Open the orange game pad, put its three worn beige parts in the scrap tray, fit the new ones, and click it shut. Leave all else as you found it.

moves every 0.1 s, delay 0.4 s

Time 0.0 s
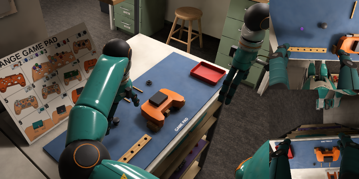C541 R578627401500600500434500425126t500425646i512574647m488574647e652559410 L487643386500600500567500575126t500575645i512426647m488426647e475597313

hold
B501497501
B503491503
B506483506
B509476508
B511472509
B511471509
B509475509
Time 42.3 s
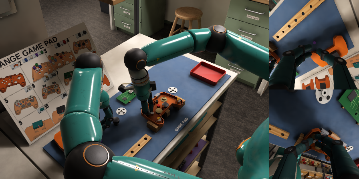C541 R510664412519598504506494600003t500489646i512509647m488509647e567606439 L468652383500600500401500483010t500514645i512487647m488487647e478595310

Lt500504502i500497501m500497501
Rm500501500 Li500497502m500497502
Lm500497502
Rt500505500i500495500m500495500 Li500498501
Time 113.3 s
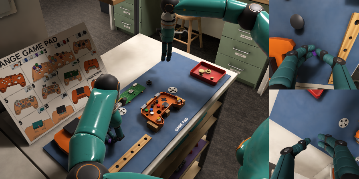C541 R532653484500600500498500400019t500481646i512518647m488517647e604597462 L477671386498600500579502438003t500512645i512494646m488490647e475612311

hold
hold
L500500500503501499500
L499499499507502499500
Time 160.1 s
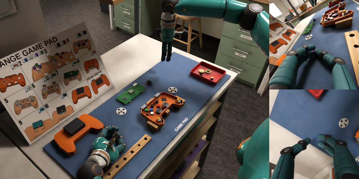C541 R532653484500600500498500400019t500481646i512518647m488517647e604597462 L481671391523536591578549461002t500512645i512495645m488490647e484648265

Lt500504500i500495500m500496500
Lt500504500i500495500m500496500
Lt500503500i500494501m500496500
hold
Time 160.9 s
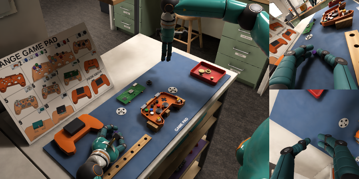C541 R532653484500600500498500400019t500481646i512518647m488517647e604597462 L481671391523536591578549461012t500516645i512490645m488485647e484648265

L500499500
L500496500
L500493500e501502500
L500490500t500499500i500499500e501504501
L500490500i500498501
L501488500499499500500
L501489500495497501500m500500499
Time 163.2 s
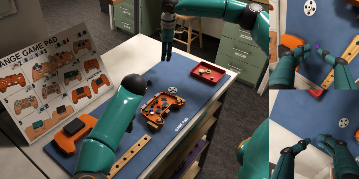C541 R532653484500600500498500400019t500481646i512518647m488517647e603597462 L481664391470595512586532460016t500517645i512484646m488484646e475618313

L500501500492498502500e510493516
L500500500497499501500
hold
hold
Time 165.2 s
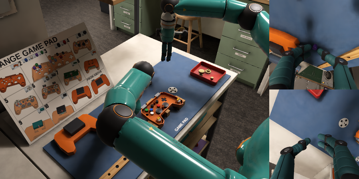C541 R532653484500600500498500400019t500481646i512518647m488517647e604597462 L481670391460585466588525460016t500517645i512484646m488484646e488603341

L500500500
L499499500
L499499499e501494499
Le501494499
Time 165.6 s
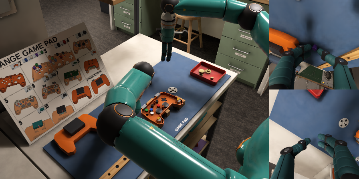C541 R532653484500600500498500400019t500481646i512518647m488517647e604597462 L481670391460585466588525460016t500517645i512484646m488484646e488603341

L500500500
hold
hold
Lt500496500i500504500m500504500
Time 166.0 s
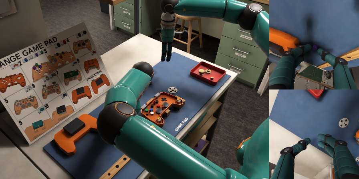C541 R532653484500600500498500400019t500481646i512518647m488517647e603597462 L481670391460585465588525460016t500517645i512484646m488484646e489602341

Lt500495500i500505500
Lt500495500m500504500
Lt500496500i500504500m500505500
Lt500497499i500502499m500502499
Lt500497498i500503498m500502499
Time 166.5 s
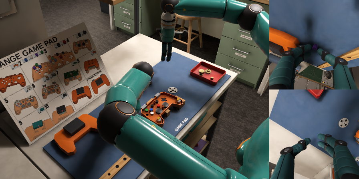C541 R532653484500600500498500400019t500481646i512518647m488517647e604597462 L481670391460585465588525460015t500517645i512485646m488484646e489601341

Lt500495498i500505498m500503499
hold
Lm500502500
Lt500497499
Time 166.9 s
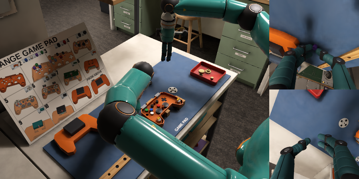C541 R532653484500600500498500400019t500481646i512518647m488517647e604597462 L481670391460585465588525460007t500513646i512488647m488489646e489601341

Li500506498
hold
L500497500
L500495500
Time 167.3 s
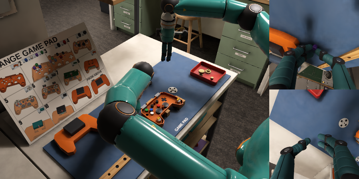C541 R532653484500600500498500400019t500481646i512518647m488517647e604597462 L481670391460585465588525460004t500511645i512488647m488492645e489601341

L499494499
L499495499t500499499m500499500
hold
L500499500
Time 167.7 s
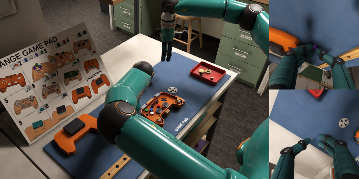C541 R532653484500600500498500400019t500481646i512518647m488517647e604597462 L481669391460585465588525460004t500511645i512488647m488492646e489601341

Lt500497500i500504499
hold
hold
hold
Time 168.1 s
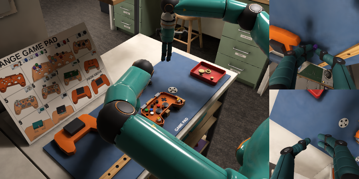C541 R532653484500600500498500400019t500481646i512518647m488517647e604597462 L481668391460585465588525460005t500512645i512489647m488491646e489600340

L504493503e505490502
L509486506e510482506
L516481510e512483508
L522481513500500500500e516484514
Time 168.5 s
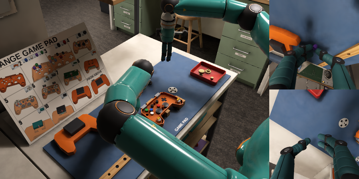C541 R532653484500600500498500400019t500481646i512518647m488517647e604597462 L481667391460585465588525460005t500512646i512488647m488491646e489600340

L526484517e520484517
L528489519501501501500e521488519
L529497519501501502500
L529498521502500502500
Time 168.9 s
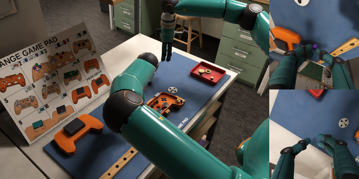C541 R532653484500600500498500400019t500481646i512518647m488517647e603597462 L486661394460585465588525460005t500512646i512488647m488491646e492595343

L530500521501501502500
L529501520501501502500
L522505515
L513509510501500501500
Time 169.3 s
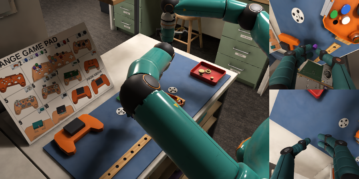C541 R532653484500600500498500400019t500481646i512518647m488517647e603597462 L498657402458584467587528459005t500512646i512488647m488491646e501590351

L505510505
L501509502
L500505501
hold
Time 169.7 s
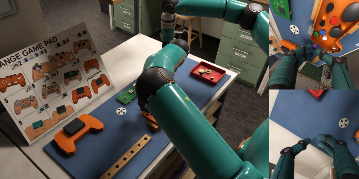C541 R532653484500600500498500400019t500481646i512518647m488517647e604597462 L509659410456584468586530459005t500512646i512488647m488491646e510592359

hold
hold
hold
hold
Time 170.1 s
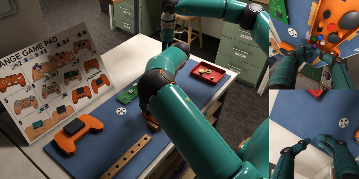C541 R532653484500600500498500400019t500481646i512518647m488517647e604597462 L509662411455584469586531459005t500512646i512488647m488491646e511594361

hold
L501503500
L501506501
L501506501
L501504500
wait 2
L500500500
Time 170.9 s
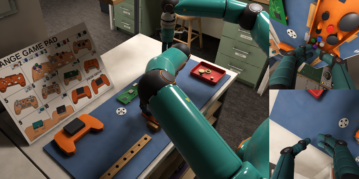C541 R532653484500600500498500400019t500481646i512518647m488517647e604597462 L510663411455584469586531459005t500512646i512488647m488491646e511595361

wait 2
L499501500
hold
L499501501
L500502501
L500502500
hold
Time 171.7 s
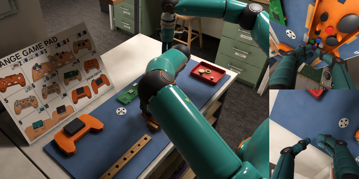C541 R532653484500600500498500400019t500481646i512518647m488517647e604597462 L510664411455584469586531459005t500512646i512488647m488491646e511595362

hold
L500500500
hold
L501501501
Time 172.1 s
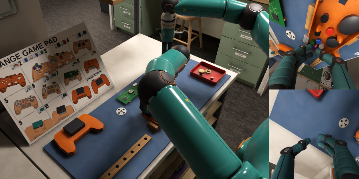C541 R532653484500600500498500400019t500481646i512518647m488517647e604597462 L510665411455584469586531459005t500512646i512488647m488491646e511596362

L501502501
hold
hold
L500501500
L500502499
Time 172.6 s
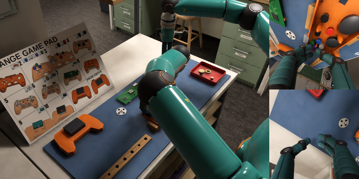C541 R532653484500600500498500400019t500481646i512518647m488517647e604597462 L510665411455584469586531459005t500512646i512488647m488491646e511596362

Lt500498499i500506498
Lm500501500
Lt500497499
hold
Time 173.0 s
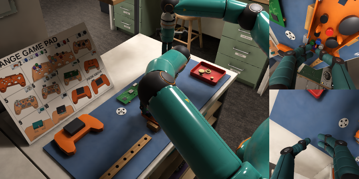C541 R532653484500600500498500400019t500481646i512518647m488517647e604597462 L510665411455584469586531459005t500511646i512488647m488491646e511596362

hold
hold
hold
hold
hold
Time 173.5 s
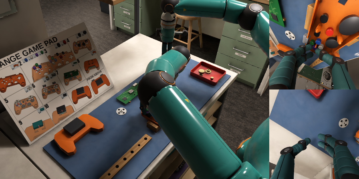C541 R532653484500600500498500400019t500481646i512518647m488517647e604597462 L510666411455584469586531459004t500511646i512488647m488491646e511596362

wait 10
Lt500499499i500504498
Lt500499500i500501500m500501500
Lt500501500i500499500m500499500
Lt500503500i500497500m500497500
Lt500504500i500497500m500496500
hold
Li500497500m500499500
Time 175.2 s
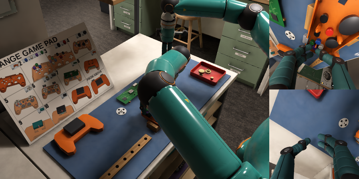C541 R532653484500600500498500400019t500481646i512518647m488517647e604597462 L510666411455584469586531459005t500511645i512488647m488491646e511596362

Lt500503501
Lt500504501
hold
hold
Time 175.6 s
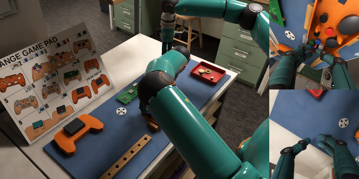C541 R532653484500600500498500400019t500481646i512518647m488517647e604597462 L510666411455584469586531459008t500513645i512486647m488488646e511596362

Lt500505502i500498501
hold
hold
Lt500505502i500497501
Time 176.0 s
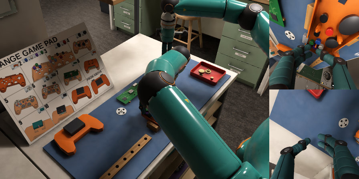C541 R532653484500600500498500400019t500481646i512518647m488517647e604597462 L510666411455584469586531459010t500513645i512485647m488488646e511596362

hold
Lt500505502
Lt500506502
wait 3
Lt500506502
hold
Li500497501
hold
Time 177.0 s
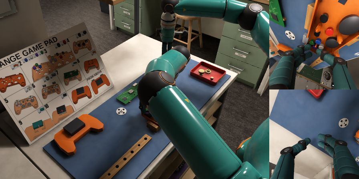C541 R532653484500600500498500400019t500481646i512518647m488517647e604597462 L510665411455584469586531459011t500514645i512484647m488488646e511596362

Lt500507502
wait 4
Li500497501
hold
hold
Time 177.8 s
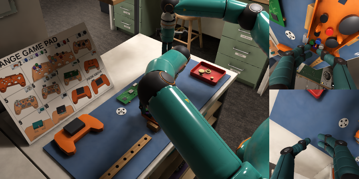C541 R532653484500600500498500400019t500481646i512518647m488517647e604597462 L510665411455584469586531459012t500515645i512484647m488488646e511596362

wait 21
Li500497500
Lt500505501
hold
hold
Lt500505502i500497501
hold
hold
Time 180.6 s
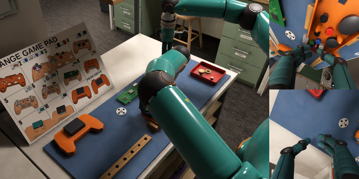C541 R532653484500600500498500400019t500481646i512518647m488517647e604597462 L510665411455584469586531459012t500515645i512484647m488488646e511596362

Lt500504502i500498501
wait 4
Li500499501
hold
hold
R498501498500500502500 Lt500504501
R496502495500499505500
R495503491500499509500
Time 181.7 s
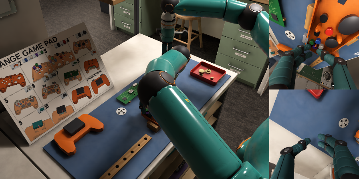C541 R532653484500600500498500400019t500481646i512518647m488517647e604597462 L510665411455584469586531459012t500515646i512483647m488488646e511596362

R493504487500499514500 Li500499501
R492504485500498517500 L500500500t500503501
R491503484500497518500 L500497500
R490504483499498518500 L500493501i500499500
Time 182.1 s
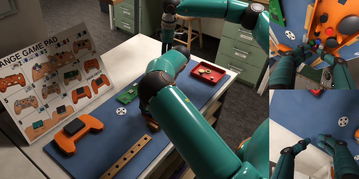C541 R531653482495600500499500400019t500481646i512518647m488517647e605597462 L510665411455584469586531459012t500515646i512484647m488488646e511596362

R489504482499498519500 L499490501t500500501
R490505483499498518500 L496488500501500499500t500499499i500501499m500499500
R491506483499498518500 L492484498502501497500t500498499i500502499m500499501
R492509484499498518500 L481484494503502494500i500502499m500498501
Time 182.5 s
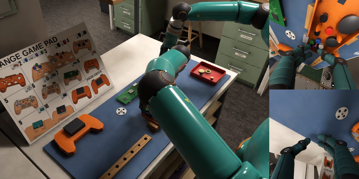C541 R526655476470595500501501400019t500481646i512518647m488517647e617598466 L510664411455584469586531459015t500517646i512483648m488488646e511596362

R494512486499498516500 L468488489506503490500
R495512489499498512500 L457492487508503487500
R496511493499498507500 L450493487509503485500i500501500e465498459
R498507497 L449493487510503485500
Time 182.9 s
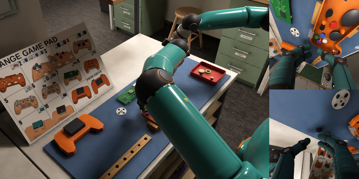C541 R521657468446584498504500400019t500481646i512518647m488517647e627601467 L508658411457586471586529459013t500516646i512484647m488487646e509593360

R500503500 L450492486510502485500
L454494487509501486500
L459496489508501487500
L468497491507501490500
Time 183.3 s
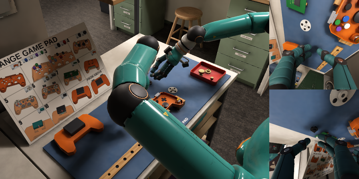C541 R519662464434575496507500400019t500481646i512518647m488517647e632605468 L489655406475595484589516457013t500516646i512485647m488486646e495591344

L478499494505500493500
L488500496502500496500
L495500499
hold
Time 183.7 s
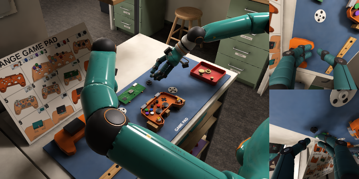C541 R519662464434575495507500400019t500481646i512518647m488517647e632605468 L470652401495600497590503457013t500516646i512486647m488486646e485594330

L501500500
hold
L500500500i500499500m500499500
R500496500 Lt500507500i500493500m500492500
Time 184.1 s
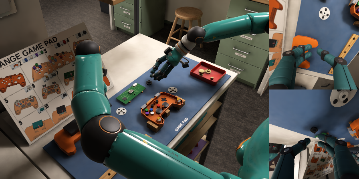C541 R519662464434575495507500400019t500481646i512518647m488517647e632605468 L465652400500600500590500457013t500516646i512486647m488486646e483597327

R500489500
R499487499500500498500 Lt500506500
R497490499501500494500
R495495500501499488500
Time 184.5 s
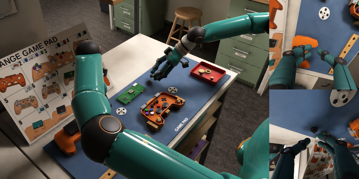C541 R519662464434575495507500400019t500481646i512518647m488517647e632605468 L465652400500600500590500457013t500516646i512485647m488486646e483597327

R494497500501499484500e471491497
R493498499501499482500e466490495
R493498498502499481500e461489492
R494500498502499481500
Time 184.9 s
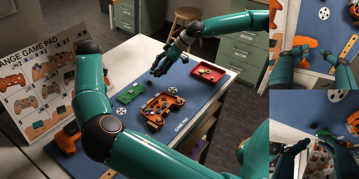C541 R519657464439579496507500400019t500481646i512518647m488517647e630604468 L466652400500600500590500457027t500523646i512479647m488479646e483597327

R494499500502499482500
R494499500502499482500
R494501499502499482500
R494502499503499483500
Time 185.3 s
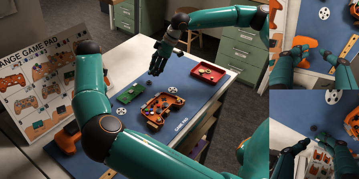C541 R516657463462593496509500400019t500481646i512518647m488517647e616600466 L466653400500600500590500457027t500523646i512479647m488478647e483597327

R494503499502499485500
R496508500501499490500
R498513500501500496500
R500515500
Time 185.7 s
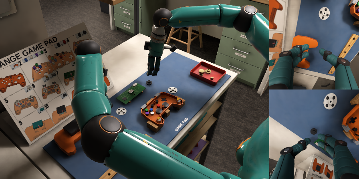C541 R515657463489599498510499401019t500481646i512518647m488517647e598598460 L466652400500600500590500457027t500523646i512479647m488478647e483597327

R500512500
R501508500
hold
hold
